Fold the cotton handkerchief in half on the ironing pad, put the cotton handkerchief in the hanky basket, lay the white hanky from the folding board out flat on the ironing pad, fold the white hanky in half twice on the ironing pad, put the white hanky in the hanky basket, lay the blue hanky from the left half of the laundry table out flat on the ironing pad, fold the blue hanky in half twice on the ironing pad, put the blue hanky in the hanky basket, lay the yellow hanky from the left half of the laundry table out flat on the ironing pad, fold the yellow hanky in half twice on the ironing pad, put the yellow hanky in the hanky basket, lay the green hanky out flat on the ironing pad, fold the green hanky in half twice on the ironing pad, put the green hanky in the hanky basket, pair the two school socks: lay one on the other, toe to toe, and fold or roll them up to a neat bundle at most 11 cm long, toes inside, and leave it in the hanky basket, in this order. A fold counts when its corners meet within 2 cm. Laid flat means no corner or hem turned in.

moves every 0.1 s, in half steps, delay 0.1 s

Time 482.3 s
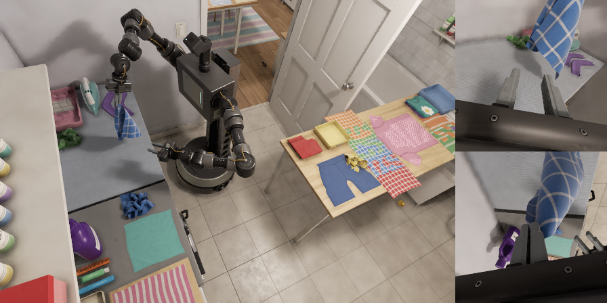C556 R385751483481589459581538544002e400691575 L426792449409521537538500593032e551770413

hold
hold
hold
hold
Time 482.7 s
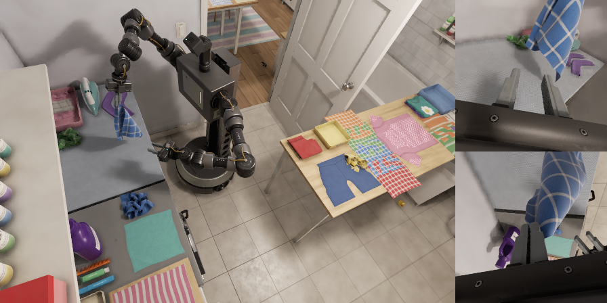C556 R385751483481589459581538544002e400691575 L426792449409521537538500593032e551770413

hold
hold
hold
hold
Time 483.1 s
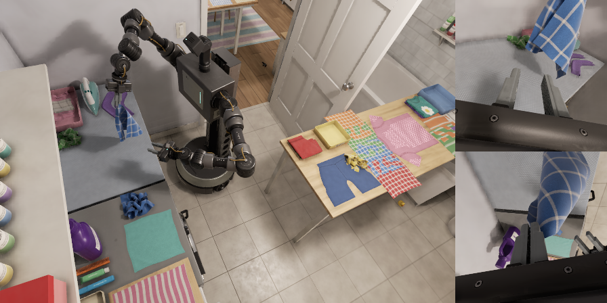C556 R385751483481589459581538544002e400691575 L426792449409521537538500593032e551770413

hold
hold
hold
hold
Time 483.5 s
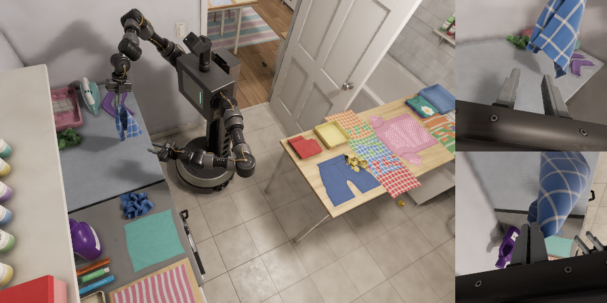C556 R385751483481589459581538544002e400691575 L426792449409521537538500593032e551770413

hold
hold
hold
hold
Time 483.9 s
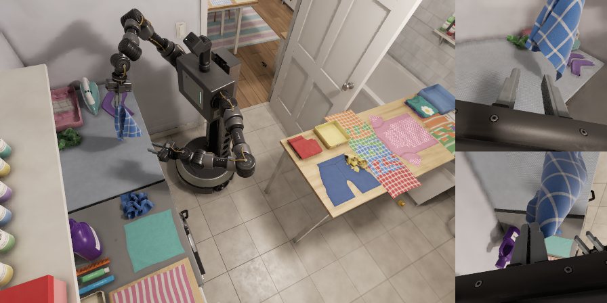C556 R385751483481589459581538544002e400691575 L426792449409521537538500593032e551770413

hold
hold
hold
hold
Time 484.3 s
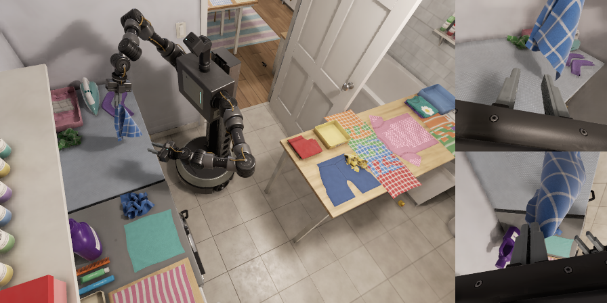C556 R385751483481589459581538544002e400691575 L426792449409521537538500593032e551770413

hold
hold
hold
hold
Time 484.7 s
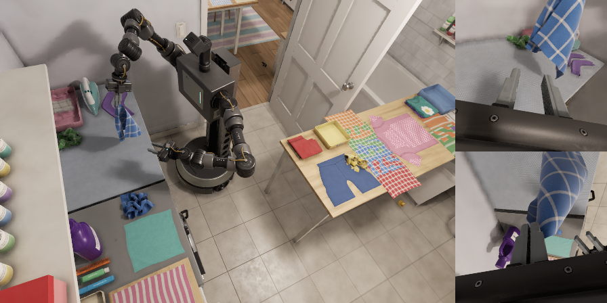C556 R385751483481589459581538544002e400691575 L426792449409521537538500593032e551770413

hold
hold
hold
hold
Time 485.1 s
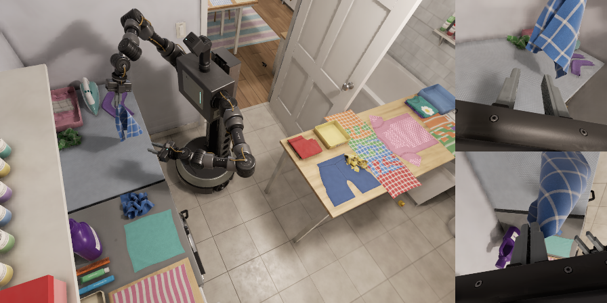C556 R385751483481589459581538544002e400691575 L426792449409521537538500593032e551770413

hold
hold
hold
hold
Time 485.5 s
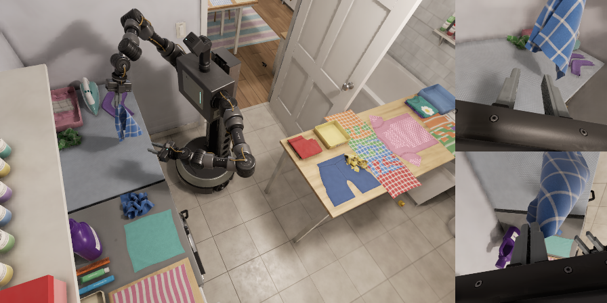C556 R385751483481589459581538544002e400691575 L426792449409521537538500593032e551770413

hold
hold
hold
hold
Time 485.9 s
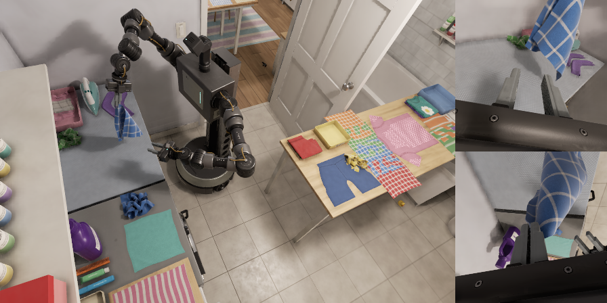C556 R385751483481589459581538544002e400691575 L426792449409521537538500593032e551770413

hold
R500500500502492504500
R500500497505484509500e514492496
R498500496508478512500
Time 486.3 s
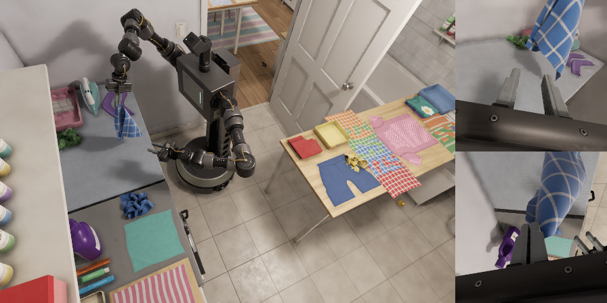C556 R385751483481589459580538546002e400691575 L426792449409521537538500593032e551770413

R499498494509472515500
R497498495509470515500
R497500495509470515500
R497500495509470515500
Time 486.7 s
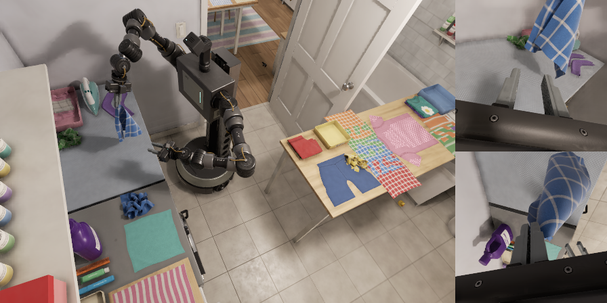C556 R385751481480590461564542564002e404689573 L426792449409521537538500593032e551770413

R498500496509470515500
R497500495509470515500
R498500493509470515500
R497498495510468516500
